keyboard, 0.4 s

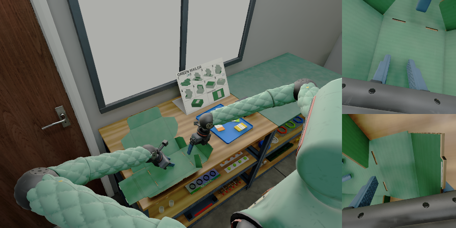R 139 988 798, -24 96 -16, 80 29 53, 90. L -6 1004 727, 52 79 33, 54 0 -84, 34. Base. Camera 1022, 0 66 75, 100 0 0

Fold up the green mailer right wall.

R> a8 r33 s5 k2 j3 x1 L> a1
